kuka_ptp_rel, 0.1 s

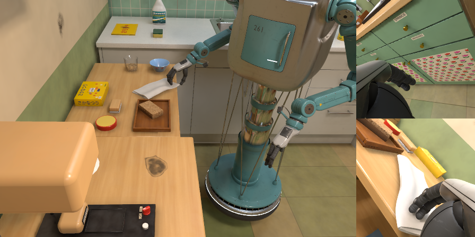R joints -49 4 27 115 21 -19 5, 171 -441 813, 19 -10 -98, 87 -44 21, 47, tips 15 17 124, 24 79 126, 7 79 126. L joints -22 25 -22 112 -11 -48 39, 290 220 773, 0 0 -100, -100 0 0, 96, tips 15 12 123, 21 -106 124, 4 -106 125. Torso joints 412. Camera 1169 469 1519, -61 -54 -58, -68 73 3

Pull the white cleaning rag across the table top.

R: PTP_REL {A1 0.30, A2 -2.15, A3 -0.20, A4 -1.43, A5 -0.98, A6 4.78, A7 -0.73}
R: GRIP(46.7)
